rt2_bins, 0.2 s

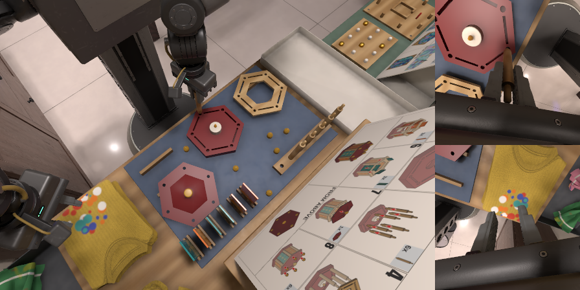R 441 -379 241, 0 0 -100, 57 -82 0, 31. L 347 13 137, 0 0 -100, -98 -17 0, 15. Base. Camera 666 -186 703, -28 23 -93, 67 74 -1

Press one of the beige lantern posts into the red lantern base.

0 128 128 128 128 128 128 183 128 128 127 128 128 128 255 128 128 128
